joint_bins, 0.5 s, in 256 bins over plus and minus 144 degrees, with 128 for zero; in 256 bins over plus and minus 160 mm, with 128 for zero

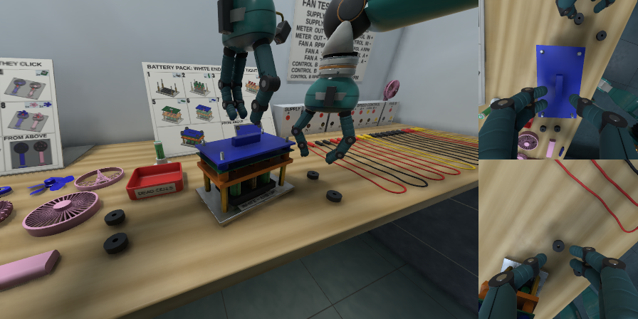R joints 96 67 -78 102 -88 80 2, 501 -216 67, 0 0 -100, -58 -81 0, 34, tips 0 -26 146, 12 25 147, -12 25 147. L joints 108 28 -65 86 -90 99 -71, 466 -49 161, 0 0 -100, -88 -47 0, 32, tips 0 25 145, 12 -24 146, -12 -24 146. Torso joints 433. Head -6 25. Camera 195 -10 201, 90 -9 -42, -10 -99 0

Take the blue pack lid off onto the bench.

128 128 128 128 128 128 128 255 128 90 128 128 168 128 128 167 128 128 128 128 128 128 128 128 65 128 128 128 128 128 128 128 128 128 128 128 128
